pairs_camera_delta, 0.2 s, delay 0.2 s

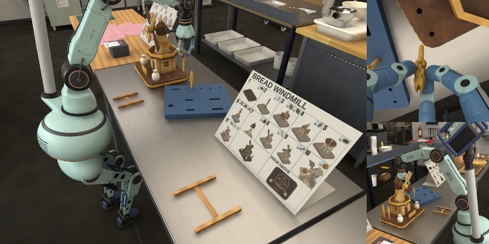R 10 -359 1319, 0 79 61, 57 -51 65, 9, tips 0 -25 146, 7 2 148, -5 2 148. Base. Camera 690, 0 -79 -61

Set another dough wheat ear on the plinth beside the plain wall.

position x=-13 y=+10 z=+31 rotation rx=+0.6 ry=+1.0 rz=+1.2 grip=-9 thumb thumb_x=+0 thumb_y=+3 thumb_z=+0 index index_x=-7 index_y=-3 index_z=-3 middle middle_x=+7 middle_y=-3 middle_z=-3 | base forward=+0 left=+0 turn_left=+0.0
